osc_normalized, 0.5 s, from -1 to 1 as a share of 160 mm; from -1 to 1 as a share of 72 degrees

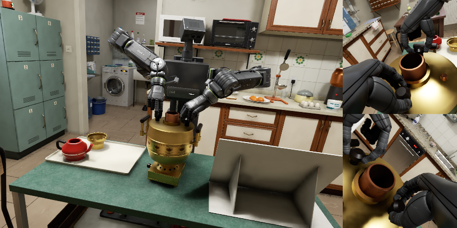R 552 -57 278, -1 0 -100, 99 14 -1, 19, tips 13 25 104, 20 55 105, 5 58 105, -8 34 51, -17 33 47. L 569 63 278, -30 -22 -93, -59 80 0, 20, tips 13 -22 104, 20 -54 105, 5 -56 106, -9 -36 47, -18 -36 43. Base. Camera 1371 96 532, -95 -12 -29, -15 99 8

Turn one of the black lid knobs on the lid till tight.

[0.004, 0.004, 0.001, 0.001, -0.001, -0.688, 0.89, 0.002, 0.006, -0.001, -0.004, -0.008, 0.002, 0.001, -0.009, -0.004, 0.001, 0.005, -0.020, -0.001, 0.004, -0.011, 0.001, 0.005, -0.001, 0.000, 0.000, 0.000, 0.87, -0.003, -0.007, 0.000, 0.000, 0.000, 0.000, 0.000, 0.000, 0.000, 0.000, 0.000, 0.000, 0.000, 0.000, 0.000, 0.000, 0.000, 0.000]
